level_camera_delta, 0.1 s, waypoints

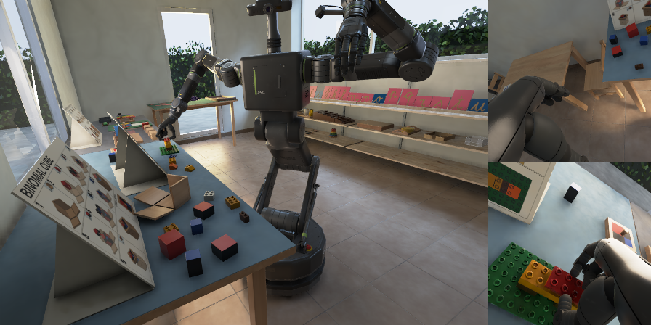R -472 355 1414, 3 99 -13, -92 -3 -39, 16, tips 18 25 107, 18 67 108, 6 45 63, -10 43 56, -22 41 51. L 276 17 751, 0 100 0, 46 0 89, 96, tips 15 12 123, 21 -106 124, 4 -106 125, -13 -107 122, -28 -104 102. Base. Camera 1146, -2 34 94, 100 6 0

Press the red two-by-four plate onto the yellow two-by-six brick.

R500510500501500500485t500509496i502490496m500500500r500500500l500500500 L500500500501500500500 B500500500
